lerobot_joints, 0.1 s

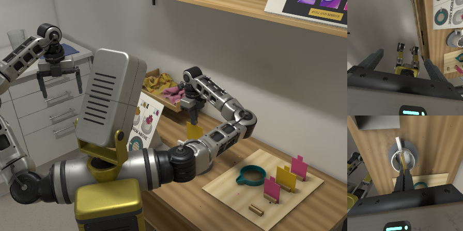R joints 90 61 -71 90 90 -109 -8, 460 -355 217, 0 0 -100, 61 -79 0, 2. L joints 139 26 -95 76 -49 115 -123, 383 127 462, 0 0 -100, 0 -100 0, 110. Torso joints 394. Base. Camera -844 -74 1026, 85 -13 -50, -18 -98 -6
{"right_j1.pos": 89.6, "right_j2.pos": 60.7, "right_j3.pos": -71.0, "right_j4.pos": 90.5, "right_j5.pos": 89.9, "right_j6.pos": -108.5, "right_j7.pos": -8.0, "right_grip.pos": 2, "left_j1.pos": 139.0, "left_j2.pos": 25.8, "left_j3.pos": -95.2, "left_j4.pos": 75.7, "left_j5.pos": -49.1, "left_j6.pos": 115.2, "left_j7.pos": -122.5, "left_grip.pos": 100, "t1.pos": 394.0, "forward.pos": 0.0, "left.pos": 0.0, "turn_left.pos": 0.0}

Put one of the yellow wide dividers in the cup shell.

{"right_j1.pos": 89.6, "right_j2.pos": 61.6, "right_j3.pos": -70.7, "right_j4.pos": 91.5, "right_j5.pos": 90.2, "right_j6.pos": -108.8, "right_j7.pos": -7.9, "right_grip.pos": 0, "left_j1.pos": 139.0, "left_j2.pos": 25.8, "left_j3.pos": -95.2, "left_j4.pos": 75.7, "left_j5.pos": -49.0, "left_j6.pos": 115.2, "left_j7.pos": -122.5, "left_grip.pos": 100, "t1.pos": 394.1, "forward.pos": 0.0, "left.pos": 0.0, "turn_left.pos": 0.0}
